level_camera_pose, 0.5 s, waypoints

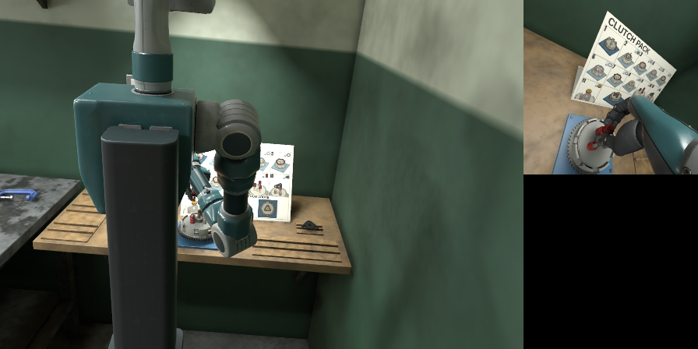R -180 605 1245, 1 100 0, 40 0 92, 12, tips 15 34 124, 23 60 125, 7 61 125, -10 43 56, -22 42 51. Base. Camera 757, 3 38 92, 100 -9 0
R455651561501600500540500592012t500500500i500500500m500500500r500500500l500500500 B500500500

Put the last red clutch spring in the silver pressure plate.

R455651561501600500540500592000t501507498i499496499m499498499l501499501 B485515438
